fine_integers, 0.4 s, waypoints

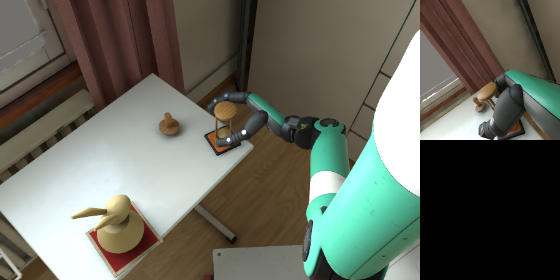R 227 -399 744, 90 8 -42, 13 -99 8, 82, tips 22 6 153, 30 109 155, 6 109 154. Camera 277 177 1525, -3 -56 -83, -100 5 0
22660,-39929,74399,-26372,-2344,-16866,8201,2157,646,15300,3014,10906,15459,557,10868,15439

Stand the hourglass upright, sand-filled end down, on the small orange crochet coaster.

20058,-40555,79262,-26371,-2340,-16861,8259,2167,659,15303,3008,10886,15452,563,10894,15441
